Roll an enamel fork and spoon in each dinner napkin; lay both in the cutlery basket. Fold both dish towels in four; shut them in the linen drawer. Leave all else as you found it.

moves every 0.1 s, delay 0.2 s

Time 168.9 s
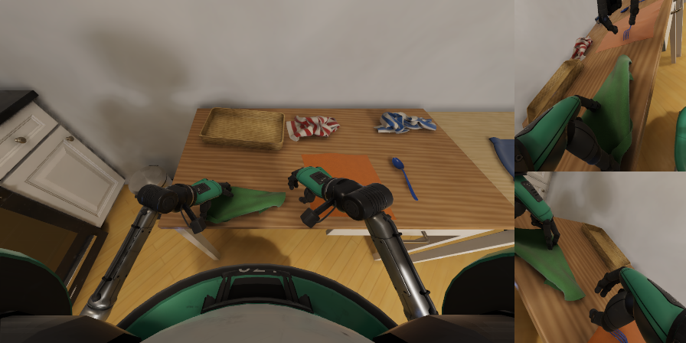C555 R534617314492599514457484589029t515525624i523569625m507569625r490540566l478539559e582600214 L470634311501600500437501423096t515512623i524394624m506394625r490460566l478461560e425601216 E500552

L502491502
L503489503
L503489503
L503489504
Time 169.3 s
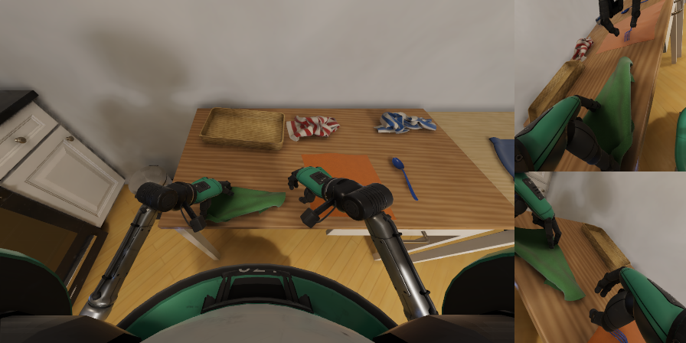C555 R534617314492599514457484589029t515525624i523569625m507569625r490540566l478539559e582600214 L471632311501600500437501423096t515512623i524394624m506394625r490460566l478461560e425601217 E500552

L502489503
L502493502
L501497501
hold
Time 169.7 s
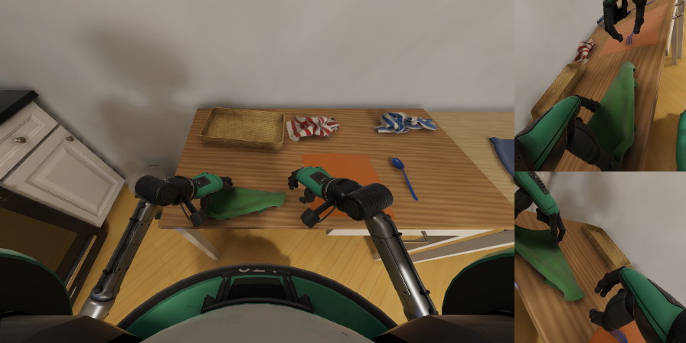C555 R534617314492599514457484589029t515525624i523569625m507569625r490540566l478539559e582600214 L472628313501600500437501423096t515512623i524394624m506394625r490460566l478461560e426602220 E500552

hold
L496503499496495503500t500493502i500503501m500503500
L492505498492490506500t500487501i500508501m500508500
L491506498489488507500t500485501i500511501m500512500
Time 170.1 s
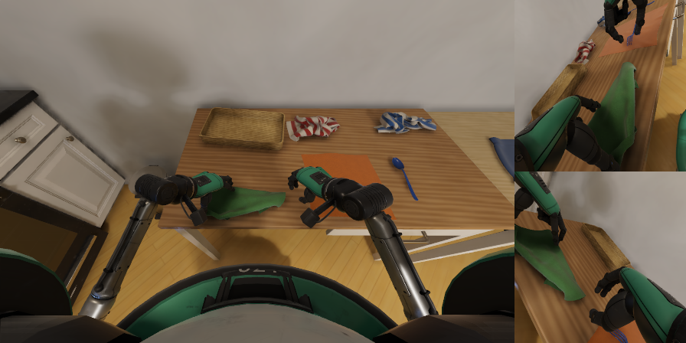C555 R534617314492599514457484589029t515525624i523569625m507569625r490540566l478539559e582600214 L472628313500600500437500422096t515512623i524394624m506394625r490460566l478461560e426602220 E500552

L491506498489488507500t500489500i500512500m500512500
L491507497490488507500t500490500i500511500m500512500
L491507497491489506500t500487500i500511500m500512500
L495507498494493504500t500487500i500512500m500512500
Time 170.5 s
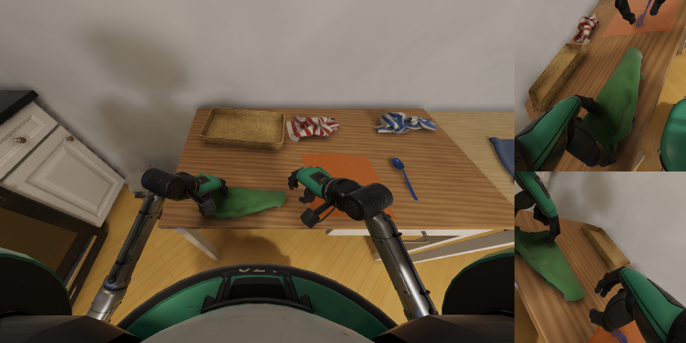C555 R534617314492599514457484589029t515525624i523569625m507569625r490540566l478539559e582600214 L468630311492599485452483414074t515496625i524408625m506407625r490460566l478461560e429604224 E500552

L498507500497497502500t500489500i500511500m500512500
L500507500t500491500i500512500m500512500
L500507500t500496499i500503499m500503499l501500499
L500507500t502479495i499511498m499510497r500500498l501500498
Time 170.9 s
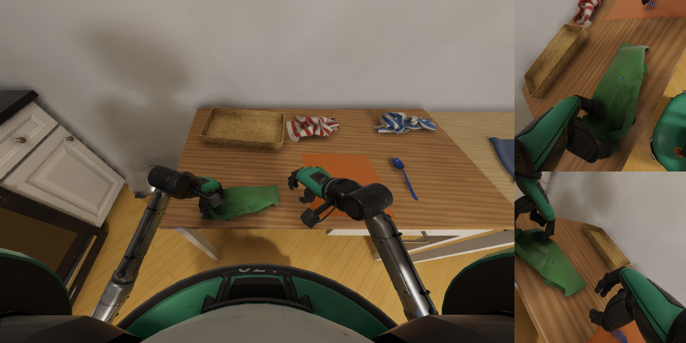C555 R534617314492599514457484589029t515525624i523569625m507569625r490540566l478539559e582600214 L466633310489597477461474412045t515482625i524422626m507422625r490460566l478461560e431604226 E500552

L500507500t504464487i498518495m499517494r500500497l501500497
L500507500t504463485i498520495m499519494
L500506500t502478490i499515496m500514496r500500497l501500497
L499504500t500495499i499508499m500505500r500500497
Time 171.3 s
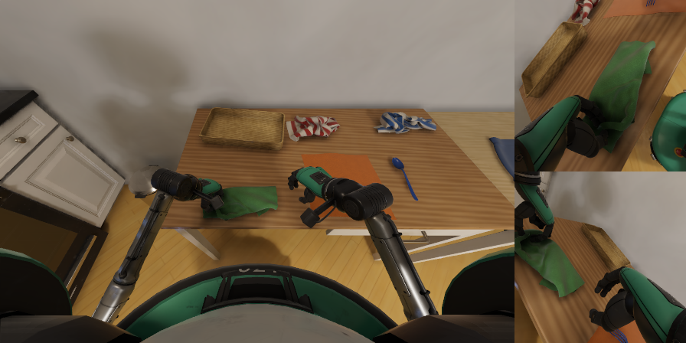C555 R534617314492599514457484589029t515525624i523569625m507569625r490540566l478539559e582600214 L466636310489597477460474412002t517455618i523438622m506437621r490460563l479461558e431604226 E500552

Lt499502503i500506500m500499503l500500498
Lt498507505i500503501m500496504r500500497l500500498
Lt498508504l500500498
Lt499507503r500499497l500499498
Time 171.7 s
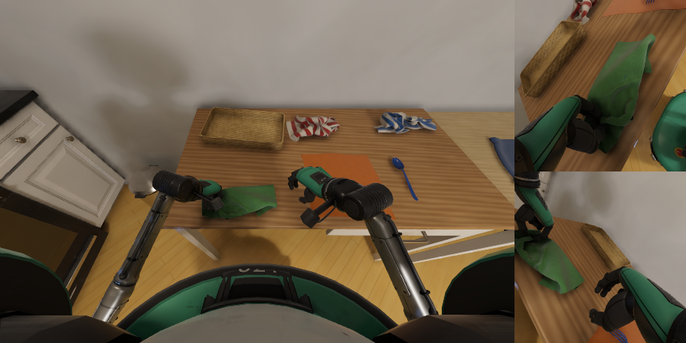C555 R534617314492599514457484589029t515525624i523569625m507569625r490540566l478539559e582600214 L466637310489597477460474412000t517452618i523441624m506444621r490460560l479461555e430604225 E500552

Lt499505503i500500501m500499502l500499498
Lt500505502m500498502r500498499l500499499
Lt499514502r500499501
Lt497528501i500499500l500500501
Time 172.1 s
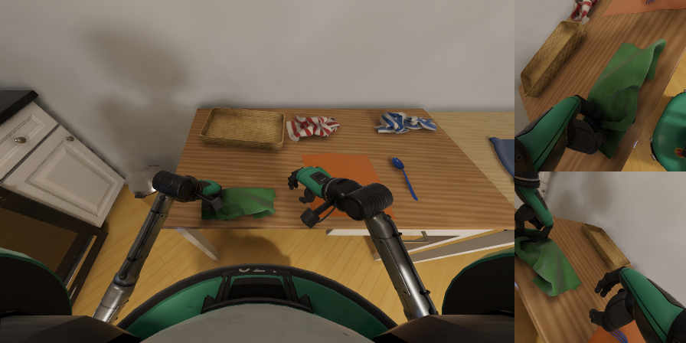C555 R534617314492599514457484589029t515525624i523569625m507569625r490540566l478539559e582600214 L466637310489597477460475412003t515461623i523442624m506442624r490459557l478460552e430604225 E500552

Lt495535501
Lt495529500
Lt495525498
Lt496520496
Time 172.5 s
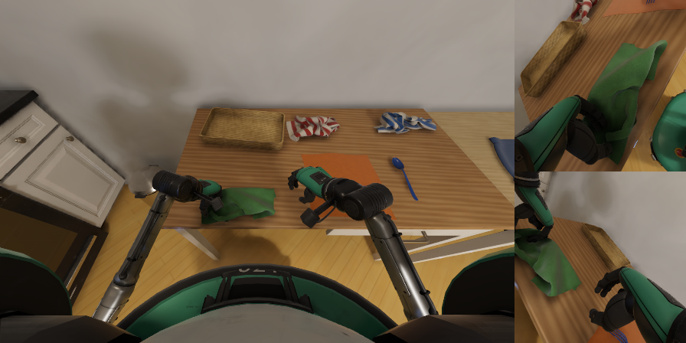C555 R534617314492599514457484589029t515525624i523569625m507569625r490540566l478539559e582600214 L466637310489597477460475412034t512491625i523442624m506442624r490458559l478460553e430604225 E500552

Lt497518495
Lt498518493
Lt499514493
hold
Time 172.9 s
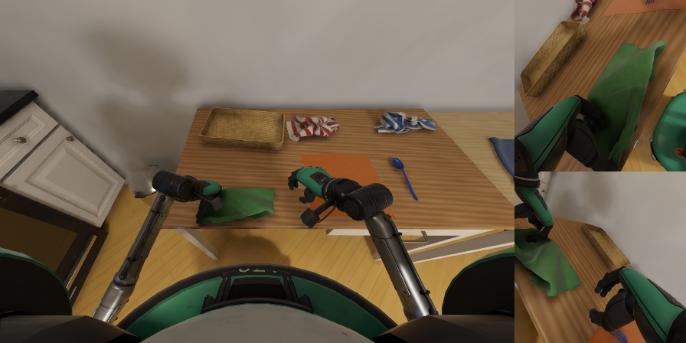C555 R534617314492599514457484589029t515525624i523569625m507569625r490540566l478539559e582600214 L466637310489597477460475412059t507516621i523442624m506441624r490458559l478460553e430604225 E500552

Lt499503498
hold
hold
Lt500501500
